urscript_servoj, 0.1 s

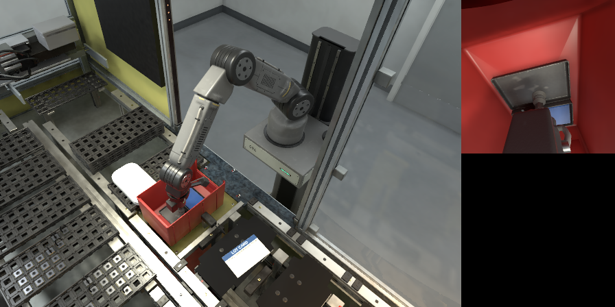R joints 17 44 19 97 -20 43 11, 564 -26 -15, 0 0 -100, 1 -100 0, 40. Torso joints 589. Base. Camera 887 472 922, -50 -45 -74, -70 71 4
servoj([0.3048, 0.7730, 0.3361, 1.6907, -0.3526, 0.7420, 0.1997])
rq_move(0)
set_torso([0.589])
set_base([0.000, 0.000, 0.0000])

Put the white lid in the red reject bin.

servoj([0.3067, 0.7667, 0.3385, 1.6891, -0.3498, 0.7495, 0.1971])
